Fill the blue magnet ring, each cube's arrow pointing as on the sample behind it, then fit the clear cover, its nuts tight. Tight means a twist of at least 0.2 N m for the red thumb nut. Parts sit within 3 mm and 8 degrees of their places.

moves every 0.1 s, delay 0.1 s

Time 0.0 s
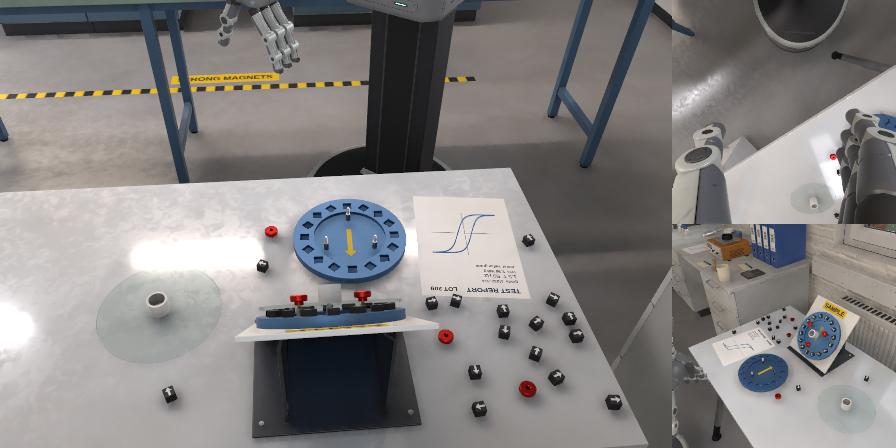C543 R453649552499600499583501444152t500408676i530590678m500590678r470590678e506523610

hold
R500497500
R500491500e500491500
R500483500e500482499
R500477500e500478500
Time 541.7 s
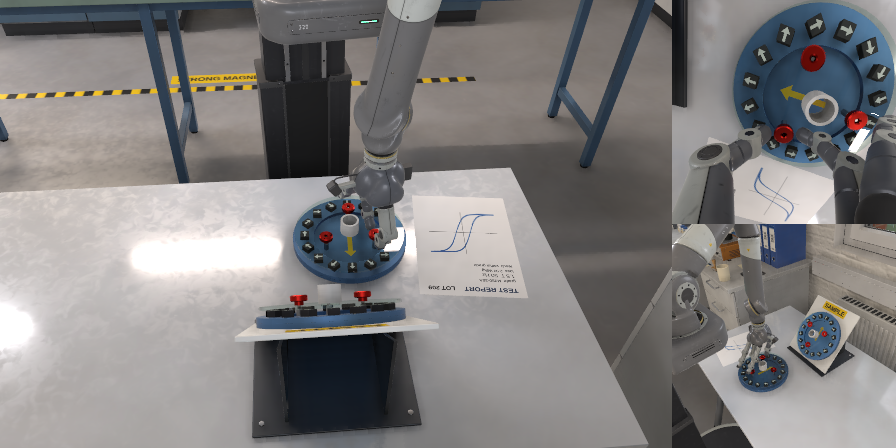C543 R518701457502600500468501595033t500471676i530620661m500527678r470622659e529535458

Rt500504500i500505496m500496500r500503497
Rt500505500m500495500
Rm500495500
Rt500504500m500496500r500503497
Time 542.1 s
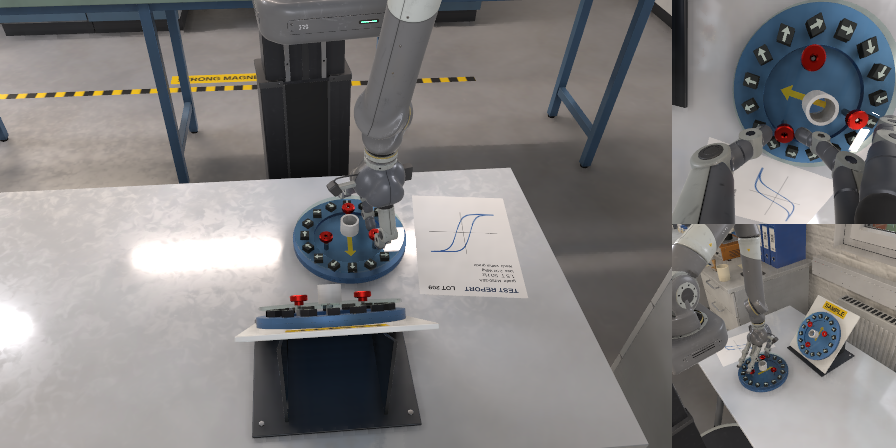C543 R518701457502600500469501595028t500473676i530622660m500524678r470622660e529535458

Rt500504498i500501499m500492497r500502498
Rt500510496i500497502m500482493r500499501
R500500500500503500500t500514494i500493506m500476489r500495504
R500499500500518500500t500513495i500492507m500478491r500492506
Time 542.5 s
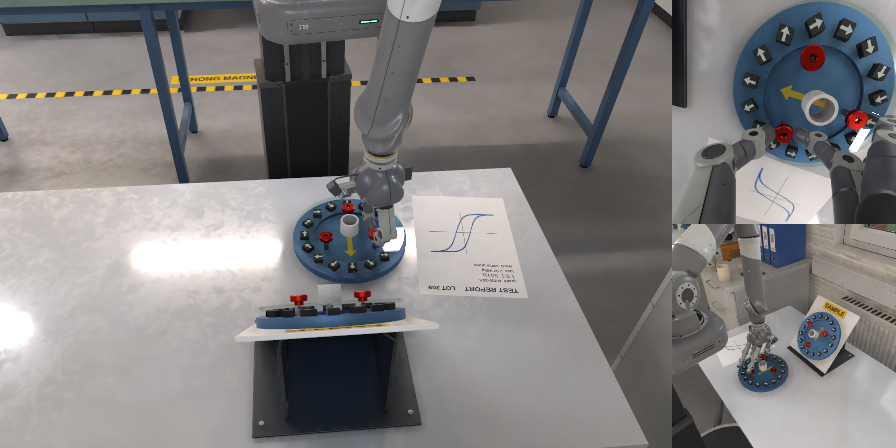C543 R518701457502600500470501595021t500476675i530619662m500521677r470620661e529535458

R500499500499533500500t500515495i500493505m500476490r500491506
R500499501499540500500t500516495i500494504m500475490r500492506
R500499501500542500500i500494504r500492505
R500499500500542500500i500494504r500492505
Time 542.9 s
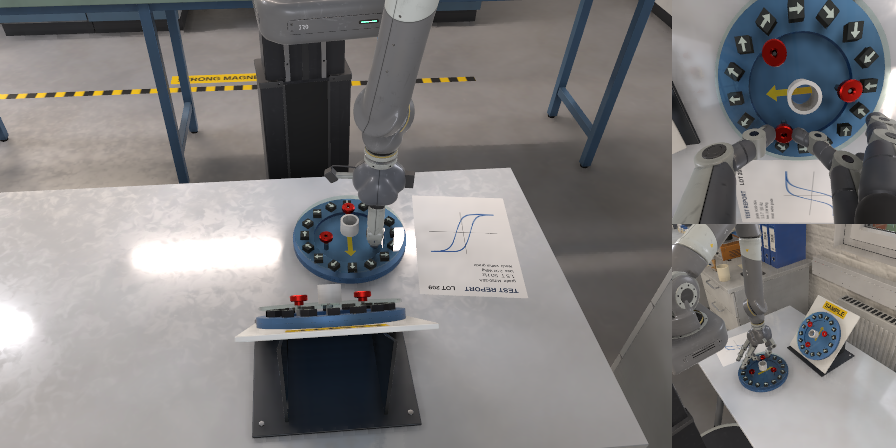C543 R518701458501600498519502598020t500477675i530610669m500520677r470611668e528535457

R500499500500542500500t500515495i500494504m500478491r500496502
R501500500500541499500t500513495m500479491r500495502
R501500499500541499500t500512496i500498501m500481493r500495502
R501500499500541500500t500511496m500483494r500494503
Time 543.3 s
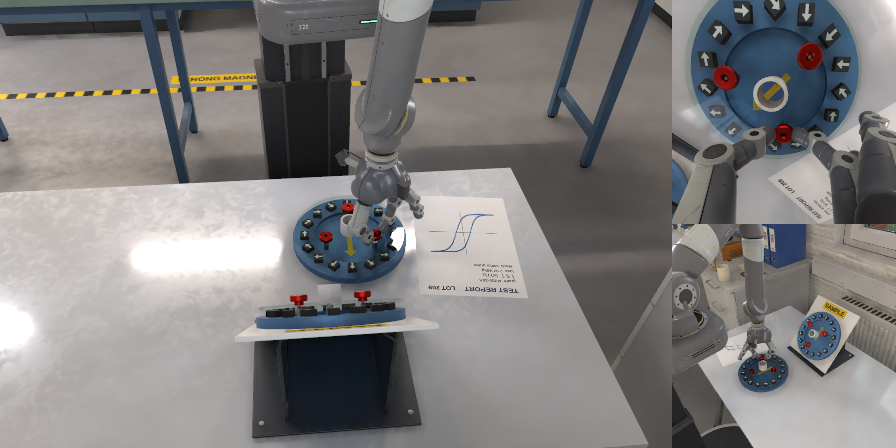C543 R518701458500600498575501566020t500477675i530604673m500520677r470603673e523535455

R501500499500538500500t500510496m500484494r500494503
R500500500500523500500i500498501r500494503
R500500500500507500500t500509497m500485495
hold
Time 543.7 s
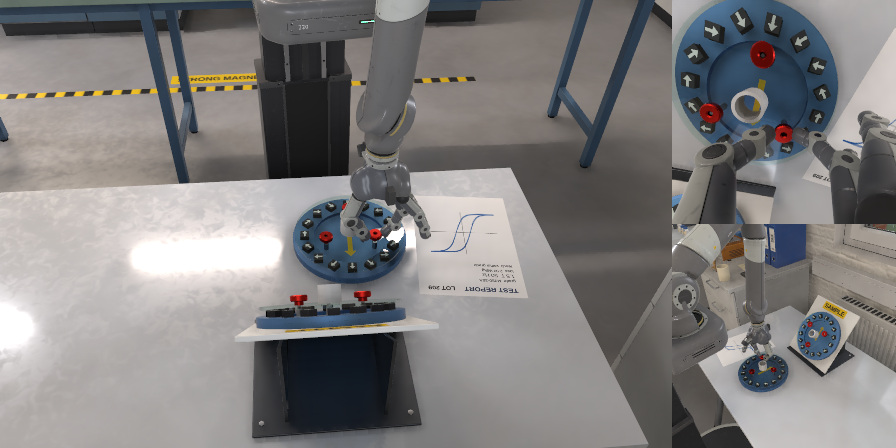C543 R518701459499600498596501527021t500477675i530603673m500521677r470596676e520535454

Ri500498501
Rt500507497m500489496
Rt500503499i500500499m500496499
Rt500499500i500501499m500501500
Rt500498500m500502500
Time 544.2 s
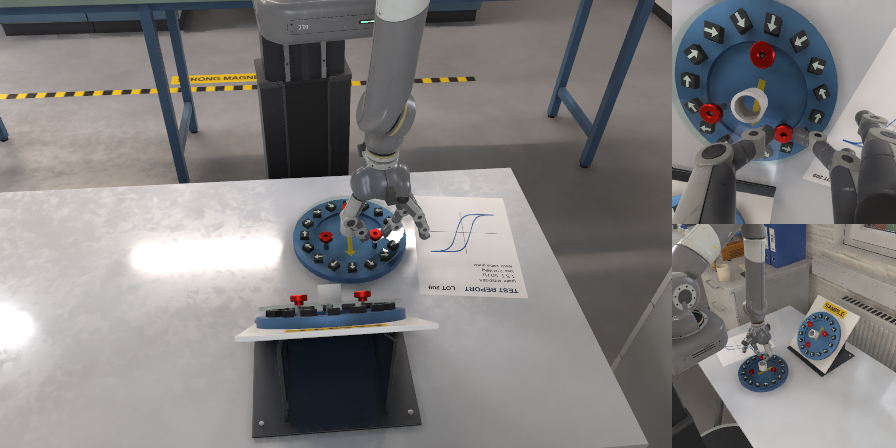C543 R519701459499600498596501527022t500476675i530601674m500521678r470594677e520535454

Rt500497500i500501500m500503500
Rt500497500m500503500
R500500500t500497500
Ri500508495m500503500r500512494
R500500500500498500500i500514491r500519490
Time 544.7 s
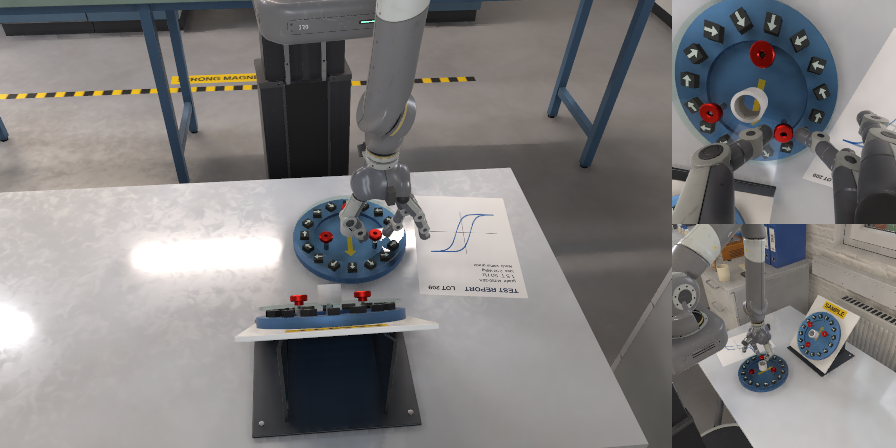C543 R519701458499600498596501527030t500472676i530602673m500525678r470595677e520535454

R500500500500483500500i500518488r500523486e498500499
R499500500500466500500i500513490m500501500r500518487e501500501
R499500500500459500500i500508493r500511491e506500503
R500499500500458500500t500499500i500505496r500508493e509499504
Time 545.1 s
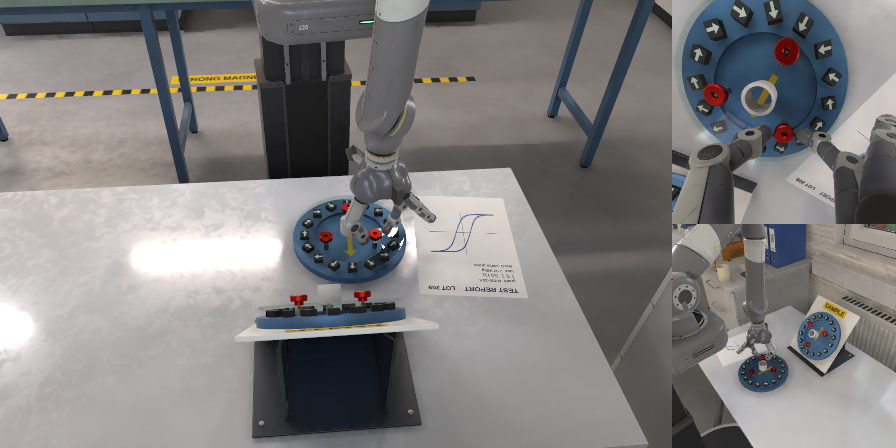C543 R518701458500600498581501558032t500471676i530619662m500527678r470617663e521535454

R500499500500458500500i500505496r500505496e510499505
R500500500500459500500r500505496
R500500500500459500500i500504496
R500499500500459500500
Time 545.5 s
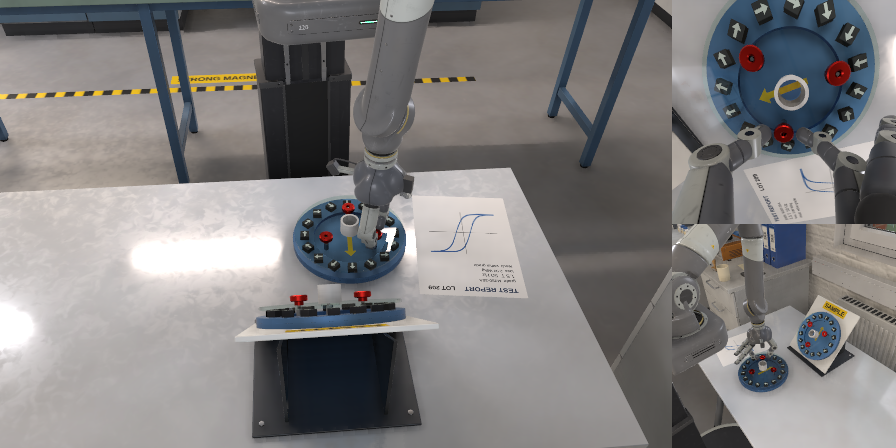C543 R518701458502600498529501596033t500470676i530622659m500527678r470623658e524535456

R500500500500459500500i500502498
R499500500500462500500r500502498
R499500500500477500500
hold
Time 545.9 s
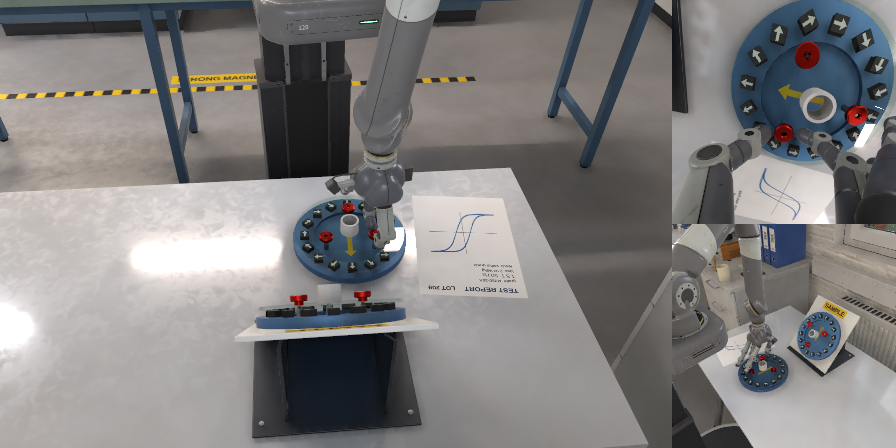C543 R518701457502600500471501596033t500470676i530625657m500527678r470623659e529535458

R500500500500500500500
Rr500503497
Rt500503500m500496500r500502498
Rt500504500m500495500
Rt500504500
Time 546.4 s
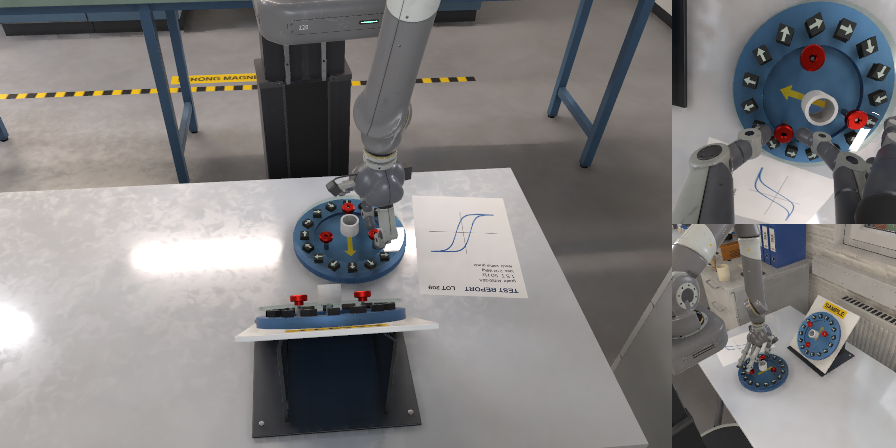C543 R518701457502600500469501595031t500471676i530625657m500525678r470622659e529535458

Rt500504500m500496500
Rt500500501m500499500
Rt500505498i500497503m500490496r500501499
Rt500513495i500493506m500479491r500498502
Rt500518493i500493506m500472488r500494505
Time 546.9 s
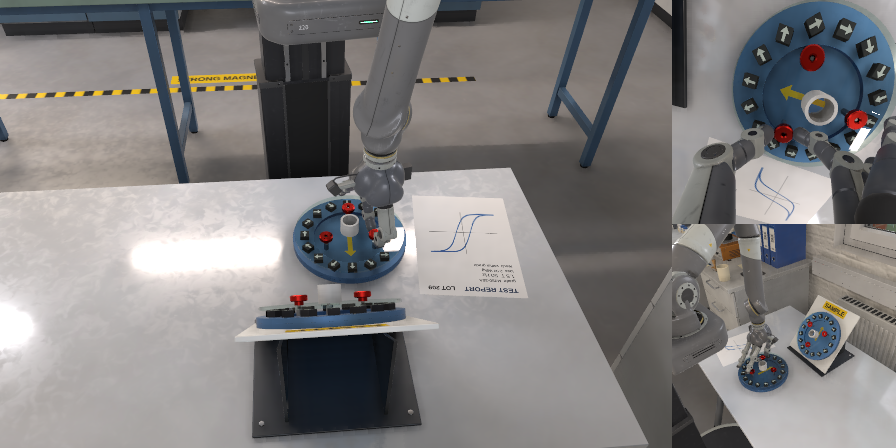C543 R518701457502600500469501595024t500474676i530624657m500522678r470622660e529535458

R500499500500502500500t500516494i500492506m500475489r500492506
R500499500500517500500t500516494i500492506m500474489r500491506
R500499499500534500500i500492506r500493505
R500499499500541500500i500492505m500475490
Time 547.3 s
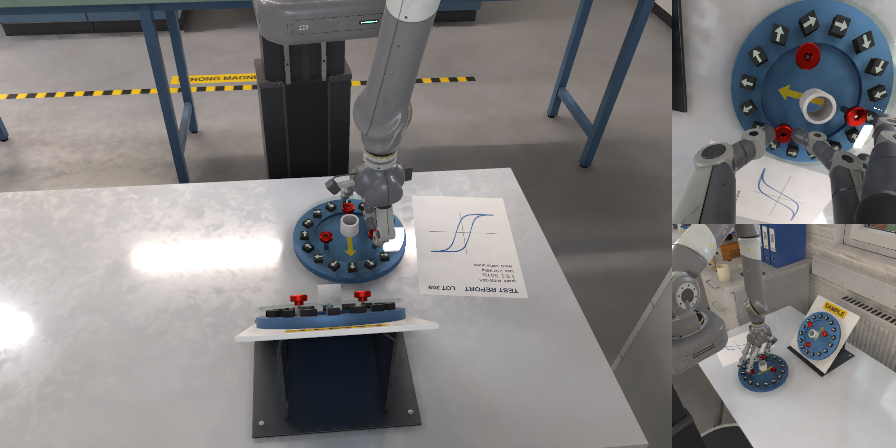C543 R518701457502600500480501598020t500476675i530615665m500520677r470611668e528535458

R501500500500542500500t500515495i500492505m500476490r500501499
R501500500500542500500t500514495i500492505
R501499499500542500500i500492505m500477491
R501500499500542500500t500513495i500493504m500478491
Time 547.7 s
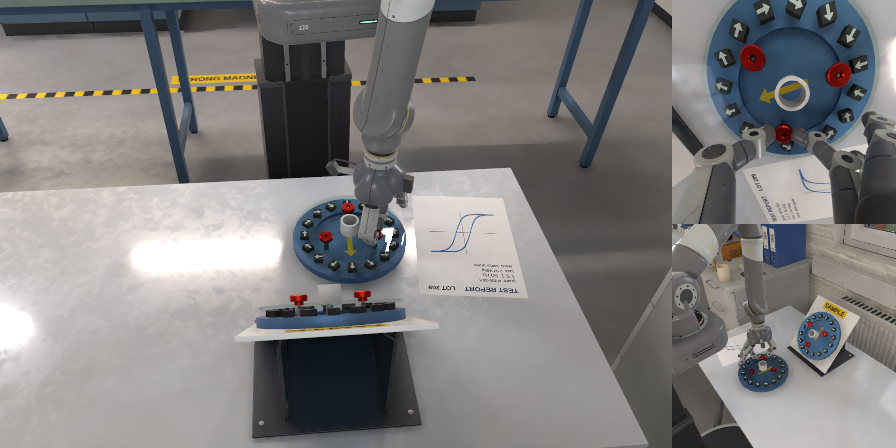C543 R518701458501600499542501591020t500476675i530606671m500520677r470604673e524535456

R501500499500541500500
R501500499500541500500m500479492r500505497e489500495
R500500499500538500500t500513496i500498501e489500495
R500500499500523500500e494500497
